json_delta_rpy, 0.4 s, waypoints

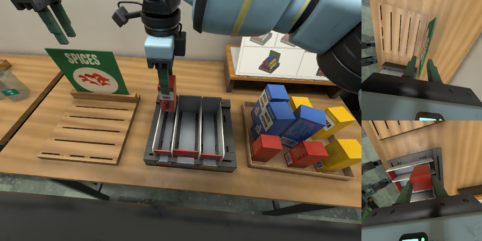R 494 66 1027, -1 0 -100, 100 -1 -1, 49. L 574 333 1090, 0 0 -100, 100 0 0, 28. Base. Camera 192 6 1284, 58 5 -81, 8 -100 0

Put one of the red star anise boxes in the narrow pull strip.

{"right": {"position": {"x": -0.1, "y": 0.0, "z": -10.3}, "grip": 0.39}, "base": {"forward": 0.1, "left": -0.2, "turn_left": 0.0}}
